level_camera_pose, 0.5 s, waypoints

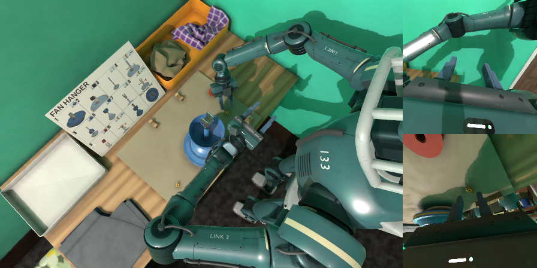R 117 1001 454, 18 84 -50, 94 0 34, 32. L 208 723 303, 70 -8 71, 72 0 -70, 60. Base. Camera 1059, 0 95 30, 100 0 0
R529750363518584450594500534032 L552681326570492571572500430060 B500500500

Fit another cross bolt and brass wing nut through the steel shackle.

R531758359528584454586500551032
